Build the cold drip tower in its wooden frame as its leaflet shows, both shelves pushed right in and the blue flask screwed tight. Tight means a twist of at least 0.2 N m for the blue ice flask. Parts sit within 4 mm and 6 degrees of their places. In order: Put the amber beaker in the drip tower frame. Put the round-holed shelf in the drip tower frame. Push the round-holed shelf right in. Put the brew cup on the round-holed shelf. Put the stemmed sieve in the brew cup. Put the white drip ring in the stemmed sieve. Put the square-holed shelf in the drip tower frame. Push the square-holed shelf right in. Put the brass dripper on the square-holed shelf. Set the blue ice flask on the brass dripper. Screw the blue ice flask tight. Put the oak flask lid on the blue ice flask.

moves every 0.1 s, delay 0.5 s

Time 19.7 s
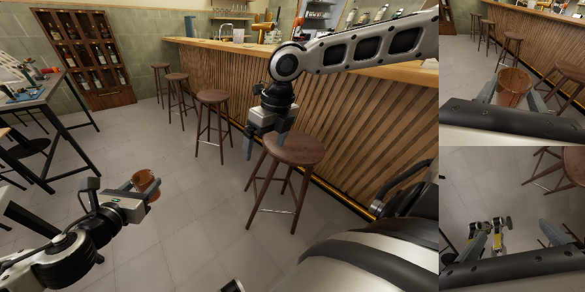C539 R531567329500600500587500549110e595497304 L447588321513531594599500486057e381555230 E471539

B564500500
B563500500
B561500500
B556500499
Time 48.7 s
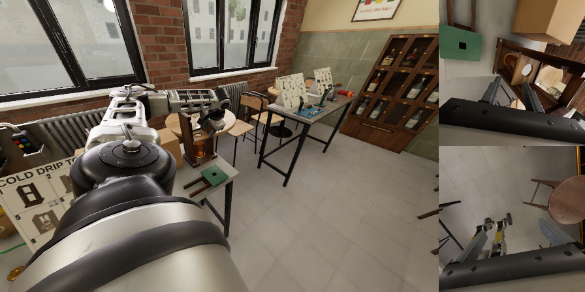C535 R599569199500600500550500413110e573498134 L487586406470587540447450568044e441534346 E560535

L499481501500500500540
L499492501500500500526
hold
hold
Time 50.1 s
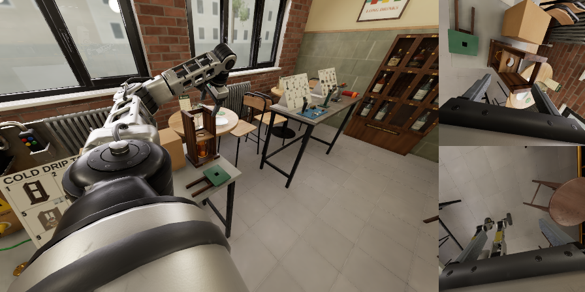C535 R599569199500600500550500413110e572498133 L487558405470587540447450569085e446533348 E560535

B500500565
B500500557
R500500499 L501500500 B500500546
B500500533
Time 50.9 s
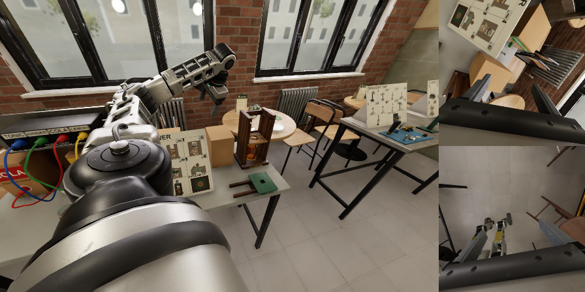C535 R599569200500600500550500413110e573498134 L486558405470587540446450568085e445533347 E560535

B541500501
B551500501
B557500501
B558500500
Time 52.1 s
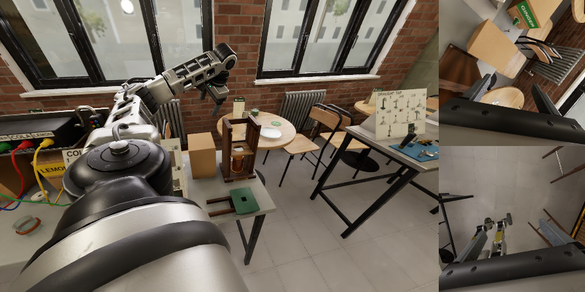C535 R599569199500600500550500413110e573498133 L487558405469587539447450568085e445533347 E560535

L500501501 B501500537
B501500546
L498500500 B500500554
R500500501 B500500562
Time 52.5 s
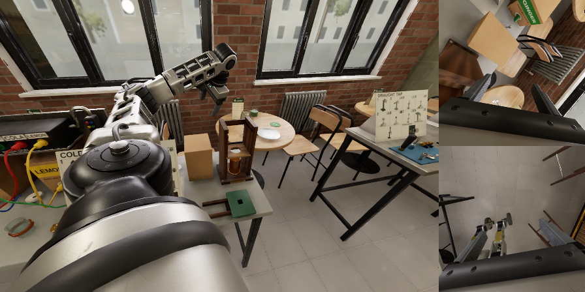C535 R599569199500600500550500413110e573498134 L487558405470587540446450568085e446533348 E560535

L499500500 B500500568
B500500573
L499500500 B500500576
B500500577
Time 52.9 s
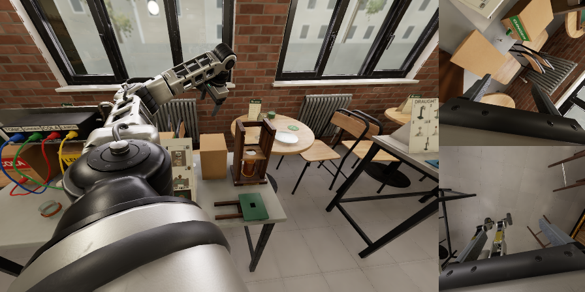C535 R599569199500600500550500413110e573498134 L487558405470587540446450568085e445533347 E560535

B500500577
B500500576
B500500573
B500500568
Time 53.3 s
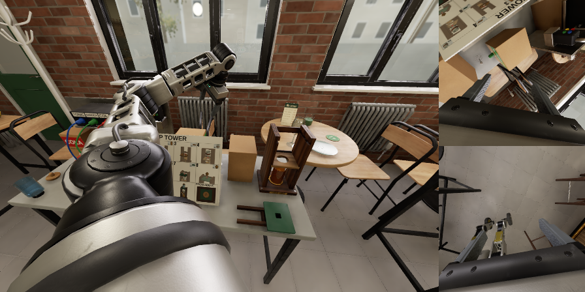C535 R599569200500600500550500413110e573498134 L486558405470587540446450568085e445533347 E560535

B500500562
B500500554
L501500500 B500500546
B500500537
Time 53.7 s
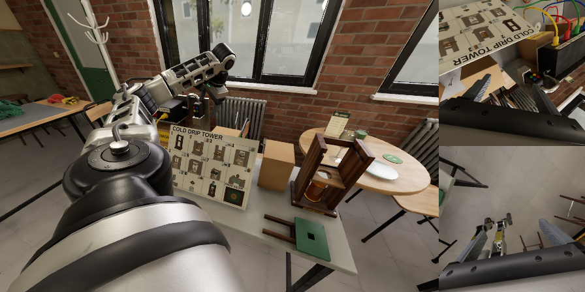C535 R599569200500600500550500413110e573498134 L486558405470587540446450568085e445533347 E560535

R500500499 L501500500 B500500527
B500500516
R500500499 L502499499 B500500506
hold
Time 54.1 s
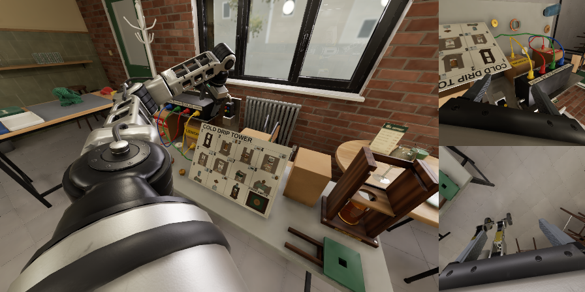C535 R599569200500600500550500413110e573498134 L486558405470587540446450568085e445533347 E560535

L501500500
hold
hold
hold
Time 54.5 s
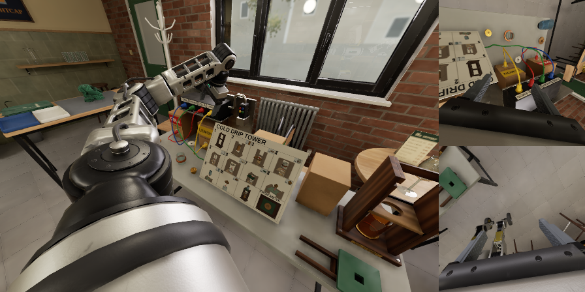C535 R599569199500600500550500413110e573498134 L487558405470587539446450568085e445533347 E560535

hold
L497504500500504502500
L493509500500508505500
L486518499501515509500
L482525499502522513500
L478529500501525517500
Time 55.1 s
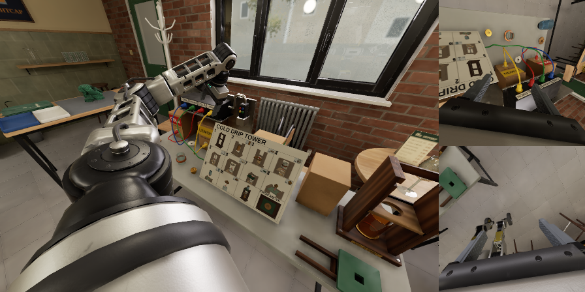C535 R599569199500600500550500413110e573498134 L487558405470587540446450568085e445533347 E560535

L477530501501526519500
L478532501502527519500
L477533500502526520500
L477533500502525521500
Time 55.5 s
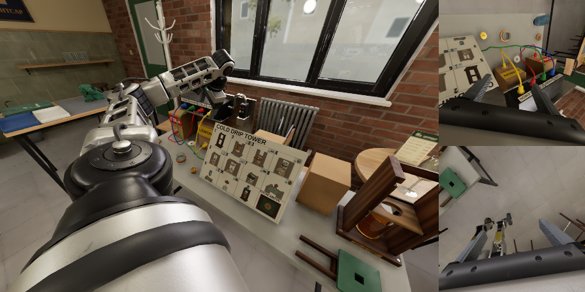C535 R599569199500600500550500413110e573498134 L483564405468583546465445575085e437532343 E560535

L478532500502524521500
L477531499502523521500e490492490
L476531499503523522500
L477533499504522523500
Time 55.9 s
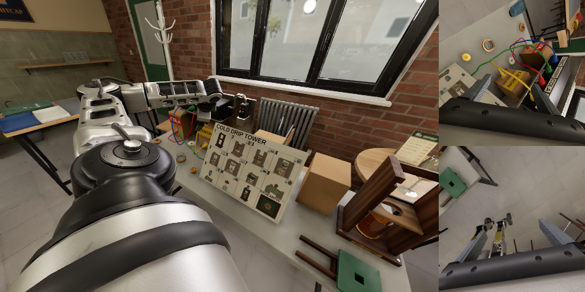C535 R599569199500600500550500413110e573498134 L474576405467573559507439579085e429529338 E560535

L478534498504520523500
L479533498505519523500
L479532499506519523500
L480531499506518523500
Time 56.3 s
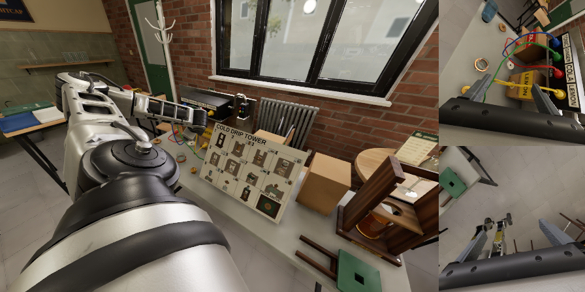C535 R599569199500600500550500413110e573498134 L462592405471559575559449563085e423524332 E560535

L482531501506515522500
L487531503504510516500
L493530505502506509500
L497524505501502504500
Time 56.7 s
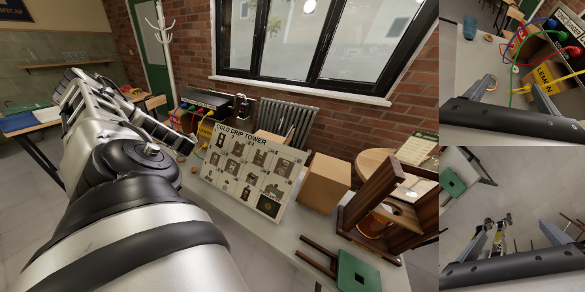C535 R599569199500600500550500413110e573498134 L454605404476546586587470540085e426524335 E560535

L499516504501500501500
L500508502
hold
hold
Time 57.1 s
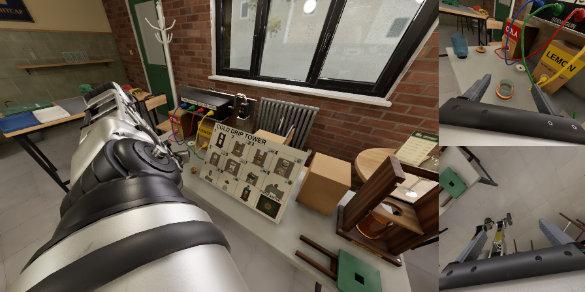C535 R599569199500600500550500413110e573498134 L446619405485532593598497517085e434533341 E560535

hold
hold
L499504505
L499508511
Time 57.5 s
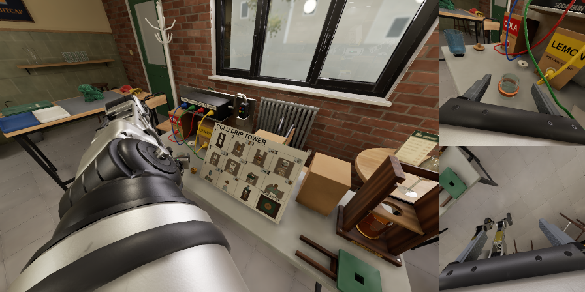C535 R599569199500600500550500413110e573498134 L445627407486530594599500515085e439540344 E560535

L498511515
L497513517499500500500
L497513517
L498511515
L498507510
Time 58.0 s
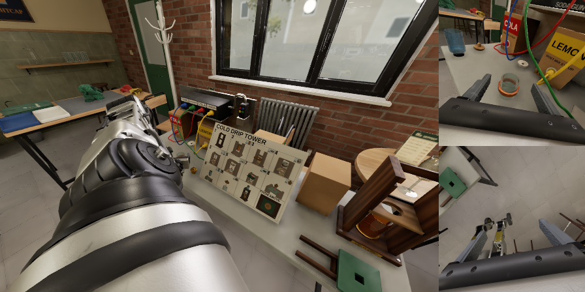C535 R599569199500600500550500413110e573498134 L445628408486530594599500515085e440542345 E560535

L498504506
L499502503
hold
hold
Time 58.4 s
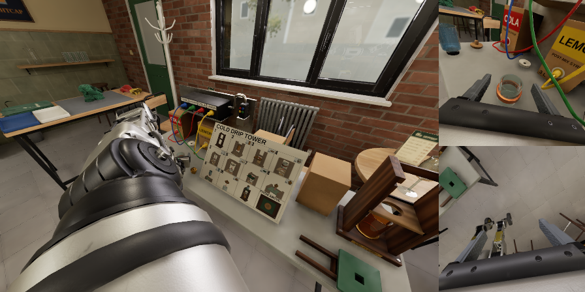C535 R599569199500600500550500413110e573498134 L444632415486531594599500515085e443546345 E560535

L500500500500500500460
L500500500500500500460
L500500500500500500460
L500500500500500500460
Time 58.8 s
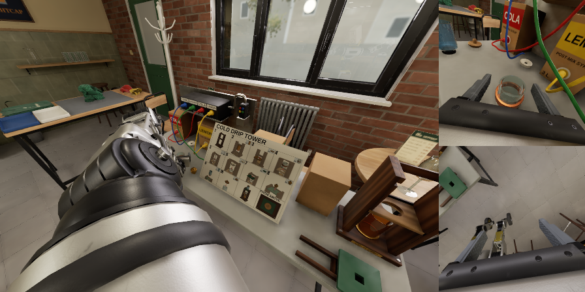C535 R599569199500600500550500413110e573498134 L443635418486531594599500515085e445549346 E560535

L500500500500500500490
L500500500500500500490
L500500500500500500490
hold
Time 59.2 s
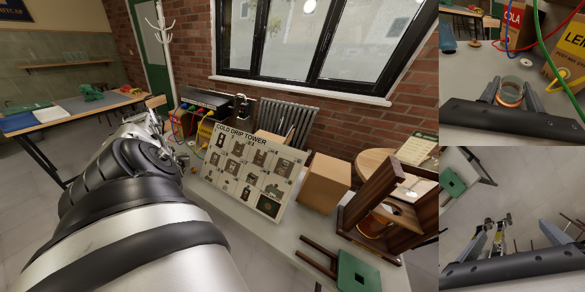C535 R599569199500600500550500413110e573498134 L443635418486531594599500515049e445549346 E560535

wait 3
L501495497
L502490492
L502488482
L503490472
L504493466
L506495464
L509494464500501500500
L513490465500503500500
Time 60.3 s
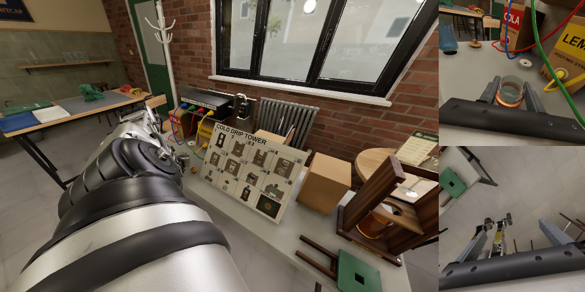C535 R599569199500600500550500413110e573498134 L444633416485531594599500515049e443546345 E560535

L522485467501505500500
L530481469501507500500
L540478472500509500500
L547475475500511500500
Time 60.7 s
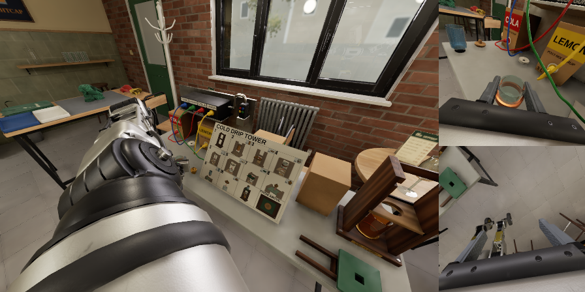C535 R599569199500600500550500413110e573498134 L446629400486532594599500515049e439541344 E560535

L551478473501512500500
L552483471501512500500
L554488470501512500500
L555490470500512500500
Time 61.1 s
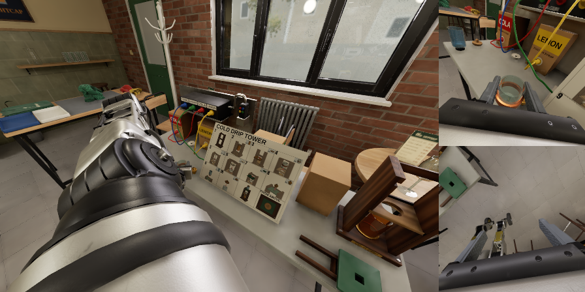C535 R599569199500600500550500413110e573498134 L455623387492532595600500508049e437538343 E560535

L555491469500512500500e520520508
L554491469500512500500e525521508
L555491469500512499500
L554493469500511500500
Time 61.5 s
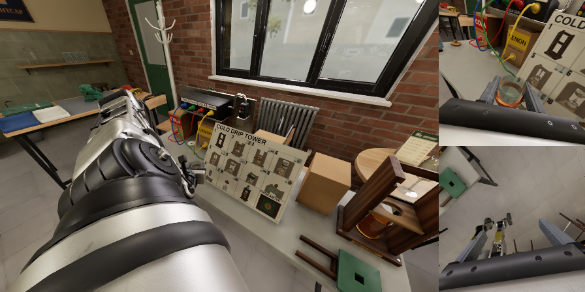C535 R599569199500600500550500413110e573498134 L480613373510531594599500489049e439539344 E560535

L554492469500512500500
L554492468500512500500
L554491467500511499500
L554491467500511499500e545518499
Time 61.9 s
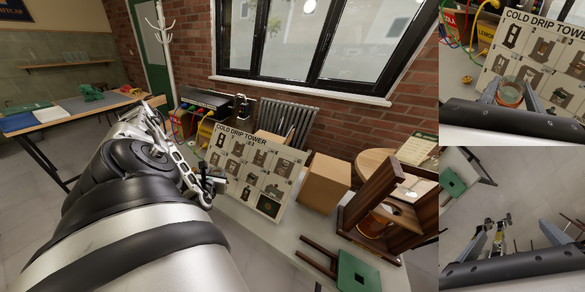C535 R599569199500600500550500413110e573498134 L504609359527532591596500472049e449548347 E560535

L553492468500510500500
L552492468500508500500
L552492468500506500500
L552492468500505500500
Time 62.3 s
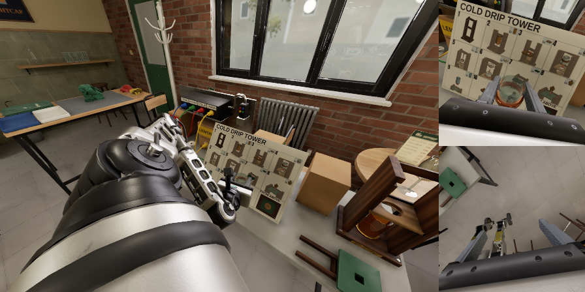C535 R599569199500600500550500413110e573498134 L525606347541532586590500457049e460556349 E560535

L551493467
L550493467500502500500e551508475
L550492468
L551492469
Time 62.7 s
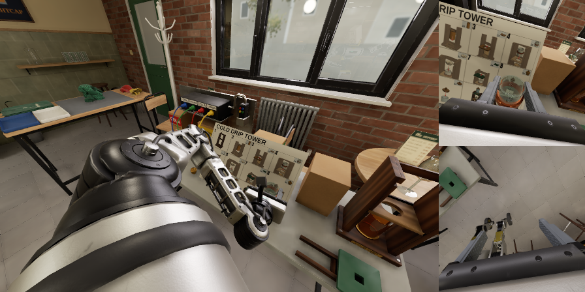C535 R599569199500600500550500413110e573498134 L551602331553531579583500444049e487566345 E560535

L551492469
L551491470
L550491471
L549491473
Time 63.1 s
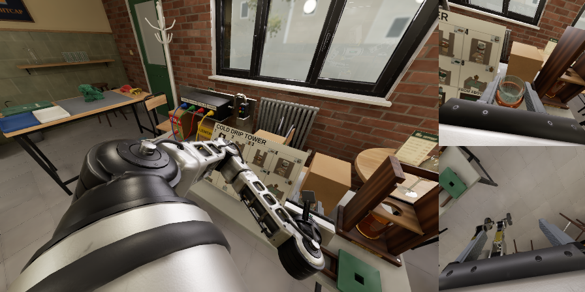C535 R599569199500600500550500413110e573498134 L571600318556531577581501441049e504570337 E560535

L544491475
L537491478
L526493484
L515496491
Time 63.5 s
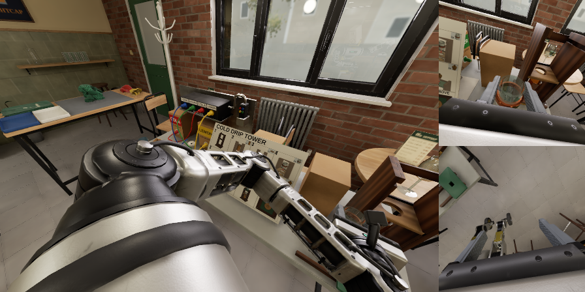C535 R599569199500600500550500413110e573498134 L597595303556531577581501441049e526570318 E560535

L506499497
L502499500
hold
hold
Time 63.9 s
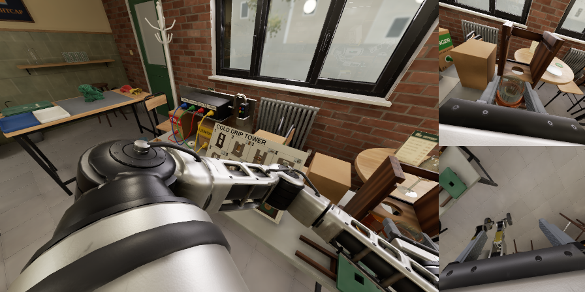C535 R599569199500600500550500413110e573498134 L613592294556531577581501441049e535568305 E560535

hold
L503501506
L508501512
L514501520500500499500
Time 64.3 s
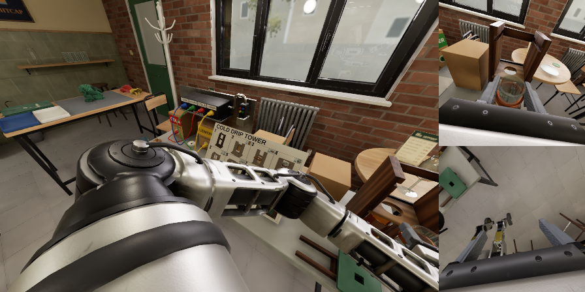C535 R599569199500600500550500413110e573498134 L617591291556531576580500441049e537567301 E560535

L519502527
L521502531
L522502532499500500500
L521501531
